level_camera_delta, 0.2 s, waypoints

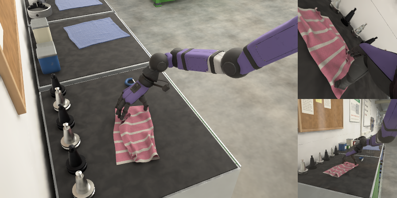R -75 766 827, -9 100 4, -85 -5 -53, 93, tips 17 -11 122, 21 104 119, 4 105 123, -13 105 119, -28 101 98. Base. Camera 1738, -1 64 77, 100 1 0

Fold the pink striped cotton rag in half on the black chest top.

R500501499500501500499t500501500i500500501m500500500r500500500l500499500 B500500500
